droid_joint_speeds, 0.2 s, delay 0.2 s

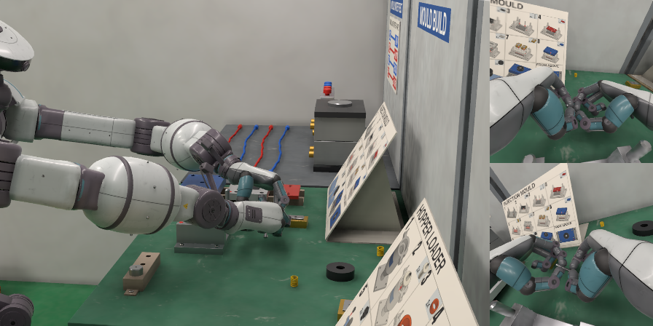R joints -27 111 50 105 91 -8 69, 838 -299 833, 22 78 -59, 97 -25 2, 0, tips 24 47 133, 28 69 136, 9 55 80. L joints 116 16 -79 92 42 -47 91, 842 -286 848, 3 -68 -73, -98 12 -15, 0, tips 24 -45 133, 28 -67 135, 9 -54 82. Torso joints 222. Camera 598 -1798 1381, 12 96 -25, 99 -13 -1

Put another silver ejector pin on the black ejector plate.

[0.00, 0.00, 0.00, 0.00, 0.00, 0.00, 0.00, 0.89, 0.000, -0.024, 0.003, -0.006, 0.028, 0.000, 0.000, -0.001, 0.021, 0.00, 0.00, 0.00, 0.00, 0.00, 0.00, 0.00, 1.00, 0.000, 0.000, 0.000, 0.000, 0.000, 0.000, 0.000, 0.000, 0.000, 0.000]
